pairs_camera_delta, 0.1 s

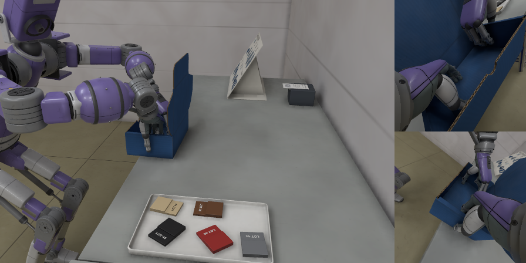R -152 47 1069, -1 95 32, 17 -31 94, 5, tips 16 31 124, 23 51 125, 6 50 124, -11 47 61. L -132 -5 1228, 0 92 40, -80 -24 54, 59, tips 18 -12 124, 24 -86 125, 7 -86 125, -10 -41 64. Base. Camera 1300, 1 -91 -41

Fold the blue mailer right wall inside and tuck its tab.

R: position x=+1 y=+14 z=+3 rotation rx=+0.3 ry=+0.3 rz=+0.8 grip=-5 thumb thumb_x=+2 thumb_y=+17 thumb_z=-5 index index_x=-1 index_y=-5 index_z=-2 middle middle_x=+0 middle_y=-4 middle_z=-2 ring ring_x=+0 ring_y=-1 ring_z=-1 | L: position x=+0 y=+14 z=+11 rotation rx=+0.6 ry=-0.3 rz=+0.2 grip=+2 thumb thumb_x=-3 thumb_y=+3 thumb_z=+1 index index_x=+0 index_y=+2 index_z=+0 middle middle_x=-1 middle_y=+2 middle_z=+0 ring ring_x=+0 ring_y=+0 ring_z=-1 | base forward=+0 left=+0 turn_left=+0.0
